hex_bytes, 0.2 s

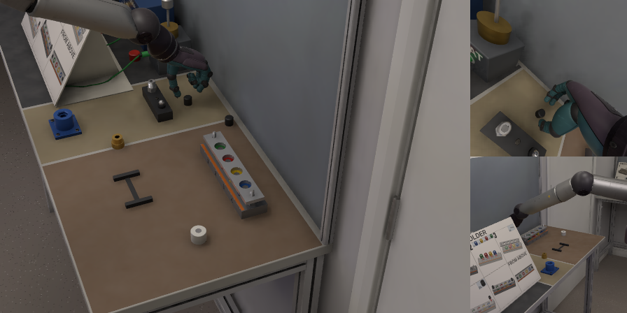R -99 979 1431, 0 100 0, 84 0 54, 39, tips 15 20 124, 23 74 125, 6 74 125, -10 40 66, -21 40 59. Base. Camera 1021, 1 64 77, 100 -1 0

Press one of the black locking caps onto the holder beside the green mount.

7F77FB892800800800982800800800800800800800800800800800800800800800800800800
